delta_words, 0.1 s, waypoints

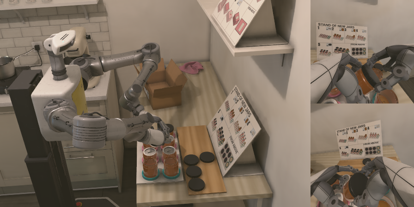R -48 923 1263, -8 70 70, 98 18 -6, 66, tips 12 10 134, 26 92 135, 7 92 136, -12 47 60. L -52 947 1293, 7 77 -64, -99 0 -12, 94, tips 10 4 134, 26 -106 136, 7 -106 135, -11 -43 71. Base. Camera 1101, -3 50 86, 100 5 0

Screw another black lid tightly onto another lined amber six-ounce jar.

R down 1 away 3 tipaway 0 close 15t503539492i497480498m499480496r501499500 L away 3 tipaway 0 close 1t501498500i500501500m500502500r500500500 B500500500
